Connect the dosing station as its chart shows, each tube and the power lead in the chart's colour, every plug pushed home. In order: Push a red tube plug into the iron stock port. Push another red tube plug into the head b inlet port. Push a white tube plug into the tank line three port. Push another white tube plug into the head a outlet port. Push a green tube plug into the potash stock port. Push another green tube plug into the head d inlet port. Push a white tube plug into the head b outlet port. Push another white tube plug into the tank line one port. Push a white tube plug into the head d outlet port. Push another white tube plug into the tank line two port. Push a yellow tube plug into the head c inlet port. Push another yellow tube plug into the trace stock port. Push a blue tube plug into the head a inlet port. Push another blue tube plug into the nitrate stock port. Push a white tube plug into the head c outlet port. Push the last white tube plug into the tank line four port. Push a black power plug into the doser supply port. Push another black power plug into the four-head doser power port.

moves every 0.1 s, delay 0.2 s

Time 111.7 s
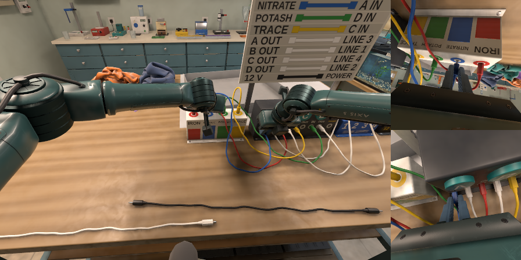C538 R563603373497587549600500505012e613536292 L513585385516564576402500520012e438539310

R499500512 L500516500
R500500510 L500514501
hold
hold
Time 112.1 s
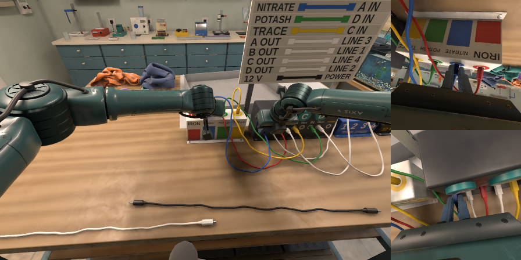C538 R563603375497588548600500505012e611536294 L513587386516562577402500520012e438540310

R500500505501500500500 L500506501499500500500
R500499502500500500500 L500502501500500500500
R500499501 L500501501
R500500501500500500514 L500501501500500500515
R500500502501500500510 L500501501500500500510
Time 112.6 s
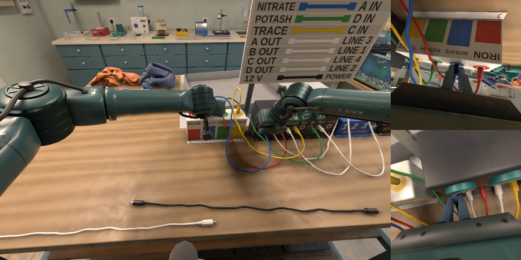C538 R563603374497588548600500505012e612535293 L513587385516562577402500520012e438540309

R500500501
hold
R500498499 L500499499
R500491495 L498494492
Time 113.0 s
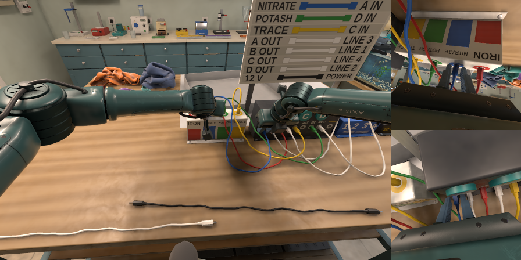C538 R563602374497587548600500505022e612535293 L513587385516562577402500520022e438540309

R501482490 L497487484
R501472484 L497480475e487483497
R501464480 L498477468
R501459476 L498474462
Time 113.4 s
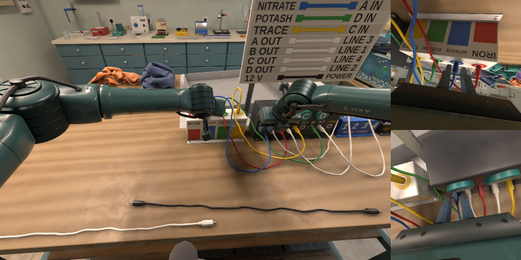C538 R563597371497587549600500505022e615533289 L512583380516562577402500521022e434536309

R500459474499501500500e510483482 L497475458499500501500
R496467473500505500500e506485487 L487481459497503504500
R491475473500508499500 L474489462495505506500
R487486476501511499500 L463497467492507508500
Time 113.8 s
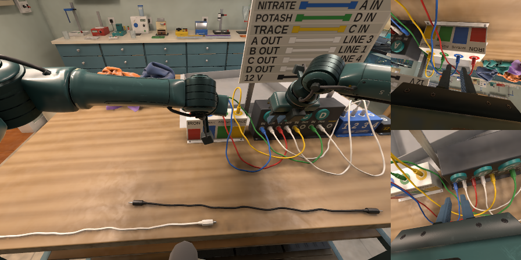C538 R563579361498587549600500504022e619526282 L511572363516563576402499521022e426527306

R484497479501513499500 L456504472491509510500e458490482
R483502481501514498500 L454508476491510510500e458493479
R483504482501514498500 L452510478490510511500e458497477
R483505483501514499500 L451510479490509511500e459499475
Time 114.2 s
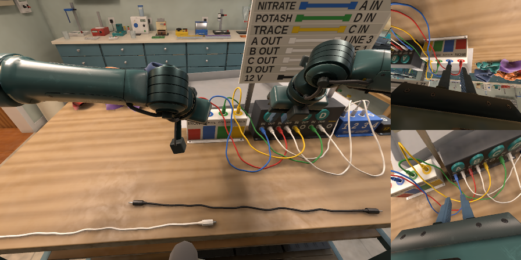C538 R557574350508586550599499486022e616523284 L494571349516572567406489533022e408523298

R483505483501514499500 L452509479491509511500e463501474
R483505482501514499500 L451510478490510511500e464502471
R483505482501514499500 L451509478490510511500
R483505482501514498500 L452508478491509510500
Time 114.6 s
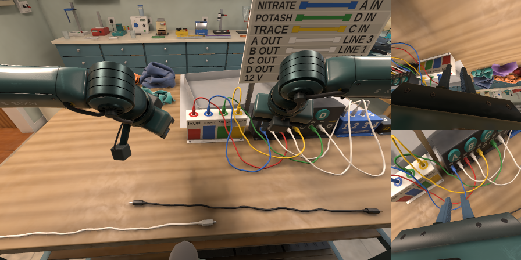C538 R548576341522585548593497463022e607519292 L470576338511584552416480551022e391523286

R483505482501514498500 L451509478490509511500
R483505482501514499500 L450508478490510511500
R483506481501514499500 L450508479491510511500
R483506481502514499500e468494514 L451508479491509510500e480507467
